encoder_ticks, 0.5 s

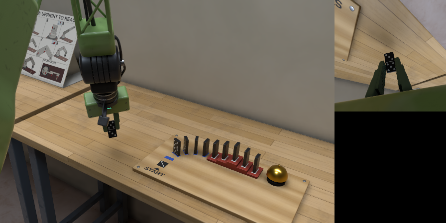R joints 7 43 124 -16 -8 -7, 796 -85 78, 36 -1 -93, -25 96 -11, 23. Torso joints 687. Base. Camera -56 -223 579, 89 -2 -46, -1 -100 2
2131,2536,3455,1868,1961,1967,23,687,0,0,2048

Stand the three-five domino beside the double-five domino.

2195,2551,3570,2120,1665,2017,14,687,0,0,2048
